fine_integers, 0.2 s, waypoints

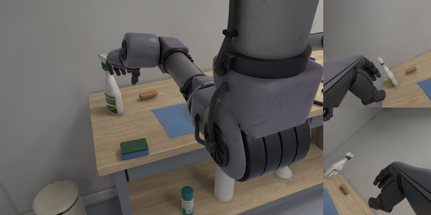R 666 -121 1087, 65 39 -65, 51 41 76, 33, tips 15 22 124, 23 70 126, 5 71 125, -13 71 122, -33 72 109. L 554 267 1166, 47 -2 -88, -86 -22 -45, 33, tips 15 -22 124, 23 -70 126, 5 -71 125, -13 -71 122, -33 -72 109. Base. Camera -119 354 1425, 84 -22 -49, -29 -95 -7
66578,-12116,108685,11383,22331,9871,3299,1530,2235,12449,2254,7007,12554,500,7062,12534,-1293,7116,12181,-3339,7244,10936,55370,26689,116599,-21817,17544,-5663,3297,1533,-2235,12449,2254,-7007,12555,500,-7057,12533,-1292,-7104,12175,-3339,-7244,10936,0,0,0

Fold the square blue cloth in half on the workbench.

67168,-10895,109442,11194,24257,9521,3243,1530,2335,12449,2263,7006,12580,500,7043,12536,-1327,7095,12184,-3339,7144,10936,58261,24272,116599,-21205,18468,-5845,3239,1533,-2336,12449,2262,-7005,12580,500,-7036,12535,-1326,-7082,12178,-3339,-7144,10936,-1,-5,2
